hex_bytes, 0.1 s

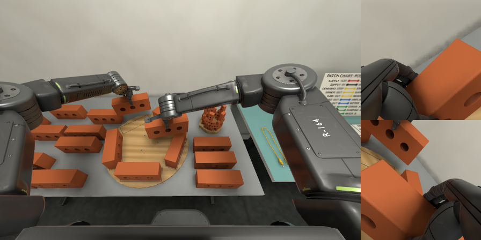R -69 435 369, 0 100 0, -25 0 97, 53, tips 13 6 105, 17 72 105, 3 72 105, -11 72 102, -23 71 91. L -284 452 545, 0 100 0, 25 0 -97, 54, tips 13 -9 105, 17 -75 106, 3 -75 105, -11 -75 102, -23 -76 92. Base. Head 0 49. Camera 656, 0 75 66, 100 0 0

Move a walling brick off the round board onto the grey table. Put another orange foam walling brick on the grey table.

7FB80080180080080086280080080080080080080080080080080080080080080080580080080080080085380080080080080080080080080080080080080080080080784A801800800
